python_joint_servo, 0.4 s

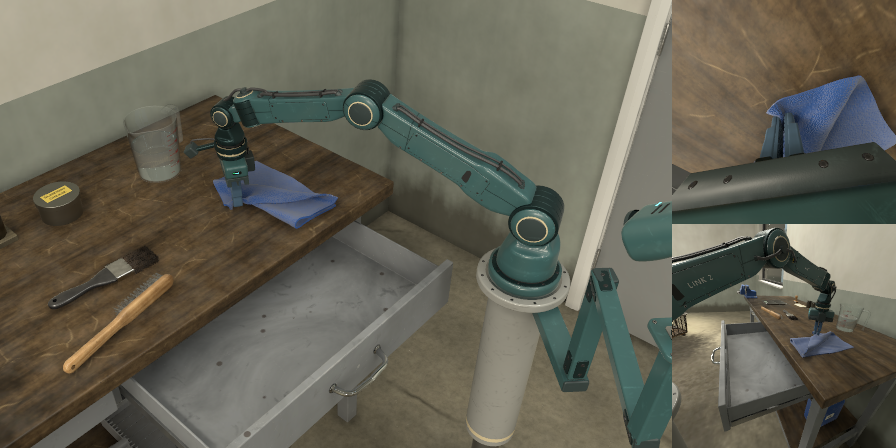R joints 26 60 50 0 70 -39, 574 -277 170, 0 0 -100, 24 -97 0, 5. Camera 411 976 1083, -4 -78 -62, -100 5 0
arm.servo_j([0.450, 1.052, 0.872, -0.004, 1.217, -0.685])
arm.gripper.move(0.005)

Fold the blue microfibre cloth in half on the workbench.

arm.servo_j([0.559, 0.997, 0.864, -0.314, 1.240, -0.274])
arm.gripper.move(0.004)
